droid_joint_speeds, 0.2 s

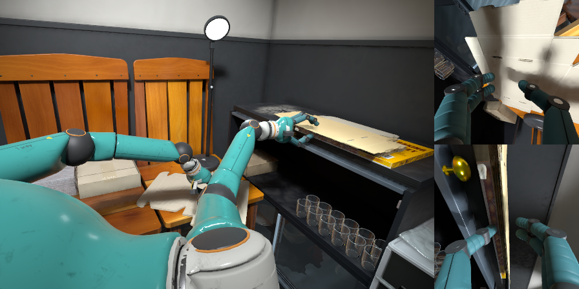R joints 110 10 43 57 -99 -53 57, 821 -448 375, 45 -89 -3, 2 -2 100, 32, tips 0 -25 145, 12 23 146, -12 24 146. L joints 128 27 -91 55 86 -44 -35, 741 -116 107, 39 -38 -84, 17 93 -34, 39, tips 0 29 146, 12 -28 147, -12 -28 147. Torso joints 139. Base. Camera -41 -242 626, 92 13 -37, 17 -98 5

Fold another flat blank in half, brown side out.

[0.00, 0.00, 0.00, 0.00, 0.00, 0.00, 0.00, 0.69, 0.000, 0.000, 0.000, 0.000, 0.000, 0.000, 0.000, 0.000, 0.000, 0.00, 0.00, 0.00, 0.00, 0.00, 0.00, 0.00, 0.69, 0.000, 0.000, 0.000, 0.000, 0.000, 0.000, 0.000, 0.000, 0.000, 0.000, 0.000, 0.000, 0.00]
